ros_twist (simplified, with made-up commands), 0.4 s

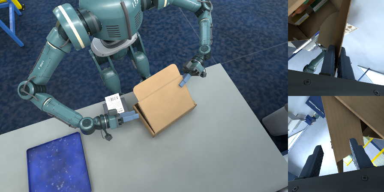R 455 -175 154, 26 94 -21, -61 -1 -79, 50. L 455 98 163, 28 -93 -22, 60 -1 80, 7. Base. Camera 679 -264 876, -35 23 -91, 56 83 -1

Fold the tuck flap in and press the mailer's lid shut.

right_twist: {linear: {x: 0.065, y: 0.040, z: 0.147}, angular: {x: -0.41, y: 0.21, z: -0.28}}
right_gripper: {position: 0.080}
left_twist: {linear: {x: 0.000, y: 0.001, z: 0.000}, angular: {x: 0.00, y: 0.00, z: 0.00}}
left_gripper: {position: 0.000}
cmd_vel: {linear: {x: 0.000, y: 0.000}, angular: {z: 0.000}}
